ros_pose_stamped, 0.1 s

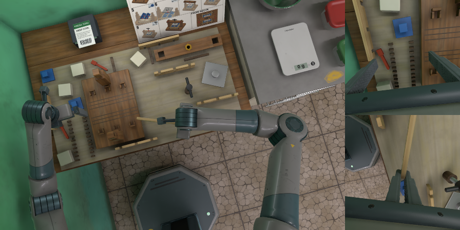R 509 -180 105, -1 0 -100, 91 -40 -1, 9. L 670 268 118, 0 0 -100, 0 -100 0, 128. Base. Camera 455 -114 1199, 9 -3 -100, -30 -95 0
right_pose: {position: {x: 0.5086, y: -0.1796, z: 0.1046}, orientation: {x: -0.838, y: -0.546, z: 0.002, w: 0.002}}
right_gripper: {position: 0.0093}
left_pose: {position: {x: 0.6703, y: 0.2677, z: 0.1176}, orientation: {x: -1.000, y: 0.000, z: 0.001, w: 0.000}}
left_gripper: {position: 0.1280}
base: {forward: 0.0000, left: 0.0000, turn_left: 0.000}

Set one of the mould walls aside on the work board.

right_pose: {position: {x: 0.5504, y: -0.2041, z: 0.0705}, orientation: {x: -0.874, y: -0.486, z: -0.001, w: -0.001}}
right_gripper: {position: 0.0000}
left_pose: {position: {x: 0.6710, y: 0.2685, z: 0.1168}, orientation: {x: -1.000, y: 0.000, z: 0.001, w: 0.000}}
